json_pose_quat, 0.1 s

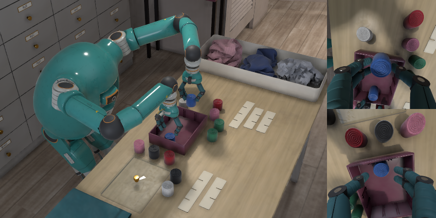R 489 -80 91, -1 0 -100, -97 23 1, 55, tips 0 -37 145, 12 35 147, -12 36 147. L 511 126 131, -1 0 -100, 100 4 -1, 39, tips 0 28 146, 12 -28 147, -12 -27 146. Base. Camera 1045 -1312 1262, -34 71 -62, 91 41 -2
{"right": {"position": [0.489, -0.080, 0.091], "rotation": [0.002, 0.619, -0.785, -0.004], "gripper": 0.055, "thumb": [0.000, -0.037, 0.145], "index": [0.012, 0.035, 0.147], "middle": [-0.012, 0.036, 0.147]}, "left": {"position": [0.511, 0.126, 0.131], "rotation": [0.003, -0.693, -0.721, 0.003], "gripper": 0.039, "thumb": [0.000, 0.028, 0.146], "index": [0.012, -0.028, 0.147], "middle": [-0.012, -0.027, 0.146]}, "base": [0.000, 0.000, 0.000]}

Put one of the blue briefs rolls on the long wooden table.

{"right": {"gripper": 0.056, "index": [0.012, 0.036, 0.147], "middle": [-0.012, 0.037, 0.147]}, "left": {"position": [0.520, 0.173, 0.118], "rotation": [0.004, -0.693, -0.720, 0.003], "gripper": 0.024, "thumb": [0.000, 0.017, 0.143], "index": [0.012, -0.018, 0.145], "middle": [-0.012, -0.019, 0.145]}}
